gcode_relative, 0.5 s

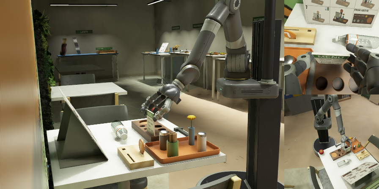R 544 387 858, 68 29 -68, 40 -92 1, 87, tips 0 -58 175, 30 45 178, 0 52 178, -30 46 178. Base. Camera 482 1778 1214, 7 -98 -18, -100 -7 -3

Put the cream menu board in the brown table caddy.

G91 G1 X0.0 Y0.0 Z0.0 A0.0 B0.0 C0.0 S95.6
M100 (thumb) 0.0 -7.8 -0.1
M100 (index) 0.0 5.1 -0.1
M100 (middle) 0.0 10.1 0.1
M100 (ring) 0.0 5.1 0.1
